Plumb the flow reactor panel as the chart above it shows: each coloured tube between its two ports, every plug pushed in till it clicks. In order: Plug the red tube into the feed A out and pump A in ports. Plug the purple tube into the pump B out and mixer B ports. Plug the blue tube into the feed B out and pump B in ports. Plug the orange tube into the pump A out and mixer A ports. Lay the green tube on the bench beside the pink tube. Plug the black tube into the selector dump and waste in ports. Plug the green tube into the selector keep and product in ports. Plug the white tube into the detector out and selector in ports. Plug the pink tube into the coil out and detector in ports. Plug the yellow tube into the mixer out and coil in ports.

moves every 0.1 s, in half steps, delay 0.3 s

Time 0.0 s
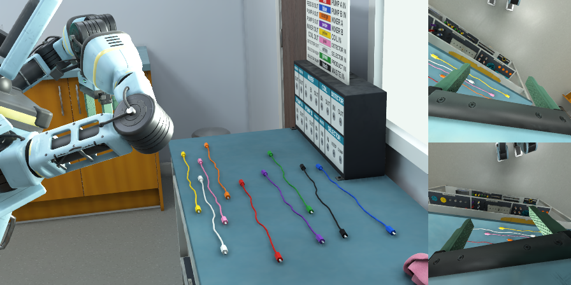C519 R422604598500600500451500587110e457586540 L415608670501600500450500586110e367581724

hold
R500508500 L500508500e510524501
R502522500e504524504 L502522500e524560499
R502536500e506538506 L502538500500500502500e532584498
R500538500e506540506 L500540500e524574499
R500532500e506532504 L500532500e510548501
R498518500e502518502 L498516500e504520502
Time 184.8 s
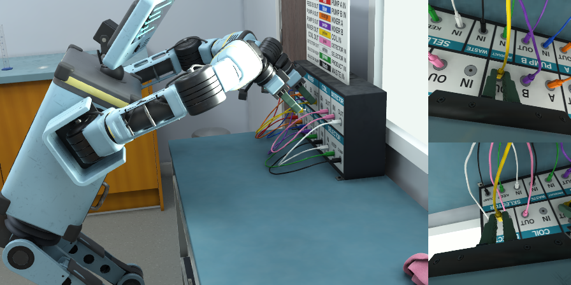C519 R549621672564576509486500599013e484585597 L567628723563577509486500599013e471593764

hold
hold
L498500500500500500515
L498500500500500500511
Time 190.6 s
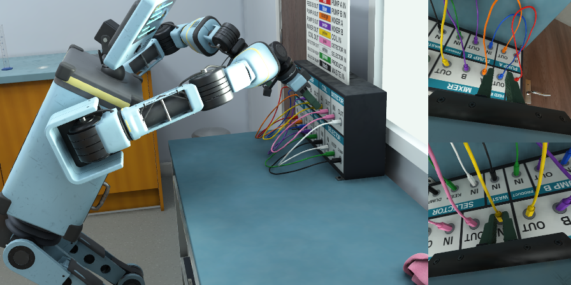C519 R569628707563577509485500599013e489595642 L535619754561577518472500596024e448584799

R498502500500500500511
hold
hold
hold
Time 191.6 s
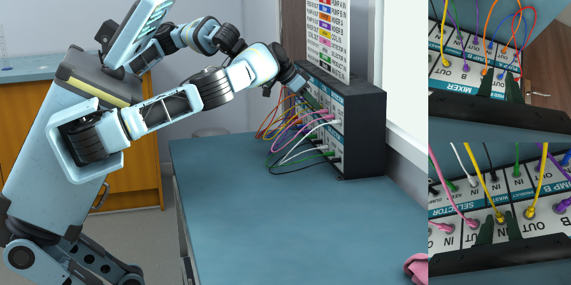C519 R568628707563577509485500599024e489595640 L534619753561577518471500596024e448584799

R434490428500508500500 L454504492500496500500e493512514
R430494420500510500500 L448506491500494500500
R432496420500510500500 L448508491
R432498420500510502500 L448506491500496500500
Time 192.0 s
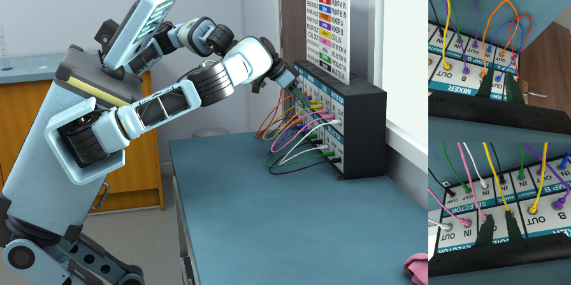C519 R558624699564577507489500599024e489588628 L528619752561577519470500595024e446583801

R430498420500510502500 L448506491500494500500e494504508
R430496420500510500500 L448504491e498512508
R430498420500512502500 L450506489500496502500
R430498420498512502500e478510429 L454506492500496502500
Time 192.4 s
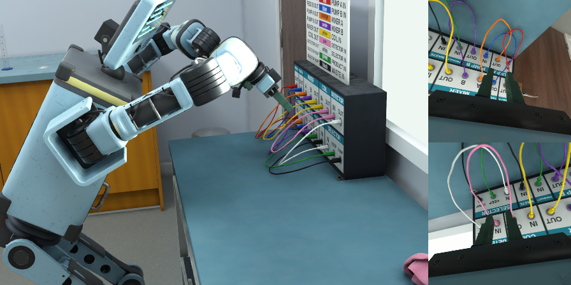C519 R543623682564576503496500600024e486582608 L517621750561576521467500594024e444585804

R432496420498510500500 L458504492500496500500
R434498422500510500500 L464504494500496500500
R440496431500510502500 L472502495
R455498448500508502500 L482502497
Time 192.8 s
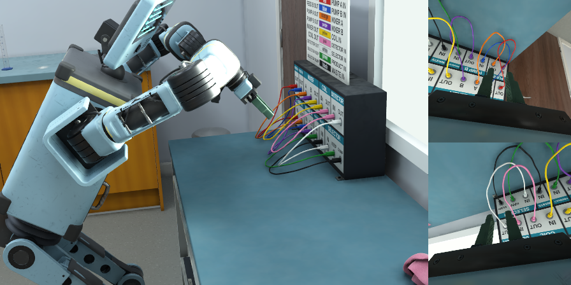C519 R527622665564576498504500600024e480581591 L506622748560576523464500593024e442586806

R472498468 L490502499
R487500485
R496500496498502502500 L500500500
hold
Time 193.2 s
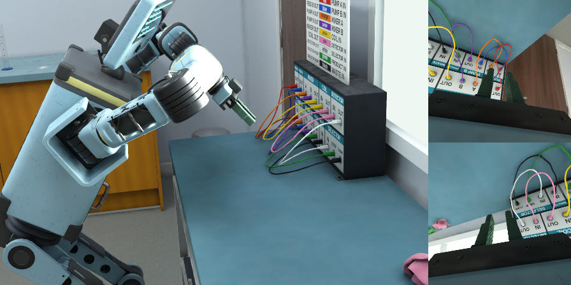C519 R514622650564576494510500600024e473583578 L499622747560576524462500593024e441585806

hold
hold
hold
hold
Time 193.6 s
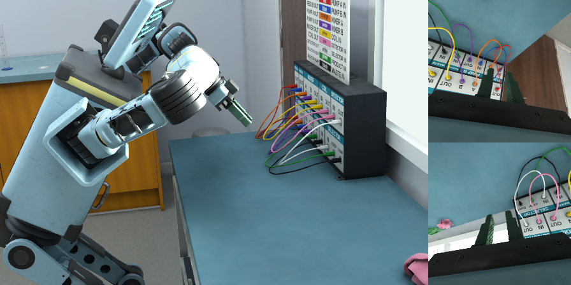C519 R513622648564577492511501599024e472583576 L499623747560576524462500592024e441585806

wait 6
L500500500500498500500
hold
hold
hold
hold
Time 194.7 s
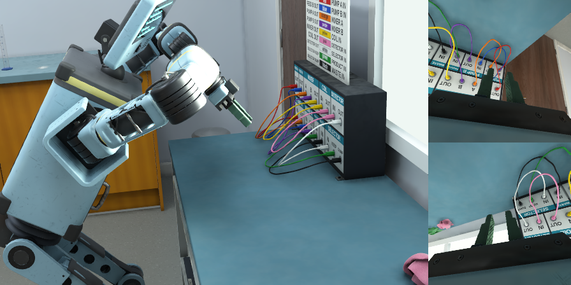C519 R513622648564577492511501599024e472583576 L499623747559576525461500592024e442585806

done
